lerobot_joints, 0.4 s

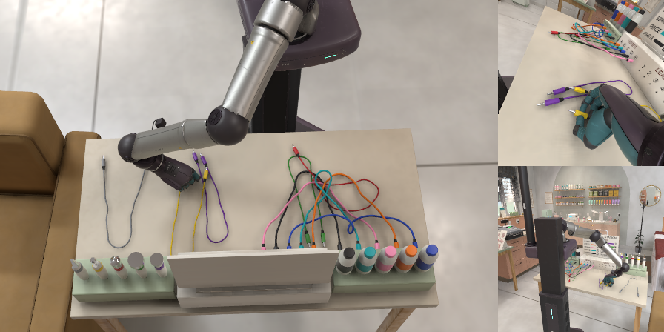R joints 40 109 -56 65 -85 -91 19, 223 -339 795, -18 14 -97, 62 78 0, 0, tips 18 35 106, 19 56 107, 7 44 68, -10 40 61, -21 40 55. Torso joints 910. Base. Camera 1097 -319 2581, -44 8 -90, 22 98 -1
{"j1.pos": 40.4, "j2.pos": 109.5, "j3.pos": -56.2, "j4.pos": 65.3, "j5.pos": -85.3, "j6.pos": -91.1, "j7.pos": 19.4, "grip.pos": 0, "thumb_x.pos": 18.4, "thumb_y.pos": 35.2, "thumb_z.pos": 105.7, "index_x.pos": 19.2, "index_y.pos": 56.0, "index_z.pos": 107.3, "middle_x.pos": 6.8, "middle_y.pos": 43.6, "middle_z.pos": 68.1, "ring_x.pos": -9.9, "ring_y.pos": 40.2, "ring_z.pos": 60.6, "little_x.pos": -20.9, "little_y.pos": 40.4, "little_z.pos": 55.1, "t1.pos": 909.9, "forward.pos": 0.0, "left.pos": 0.0, "turn_left.pos": 0.0}

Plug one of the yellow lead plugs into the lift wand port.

{"j1.pos": 40.4, "j2.pos": 109.5, "j3.pos": -56.2, "j4.pos": 65.2, "j5.pos": -85.3, "j6.pos": -91.1, "j7.pos": 19.5, "grip.pos": 0, "thumb_x.pos": 19.8, "thumb_y.pos": 52.2, "thumb_z.pos": 95.1, "index_x.pos": 22.2, "index_y.pos": 39.2, "index_z.pos": 96.6, "middle_x.pos": 6.8, "middle_y.pos": 43.7, "middle_z.pos": 64.1, "ring_x.pos": -9.8, "ring_y.pos": 41.3, "ring_z.pos": 56.8, "little_x.pos": -21.4, "little_y.pos": 41.3, "little_z.pos": 51.7, "t1.pos": 909.8, "forward.pos": 0.0, "left.pos": 0.1, "turn_left.pos": 0.0}
